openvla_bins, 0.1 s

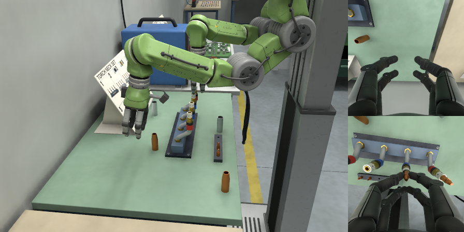R 99 -110 1243, 3 89 45, -2 -45 89, 6, tips 18 -10 146, 18 12 146, -18 7 146, -18 -4 146. L -122 41 927, -14 87 47, -14 45 -88, 34, tips 18 25 147, 18 -25 146, -18 -25 146, -18 25 146. Base. Camera 652, -3 -89 -45

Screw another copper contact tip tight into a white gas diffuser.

128 129 127 129 143 135 0 128 128 128 128 128 128 128 128 128 128 128 128 128 128 128 128 128 128 69 128 128 128 128 128 128 128 128 128 128 128 128 128 128 128
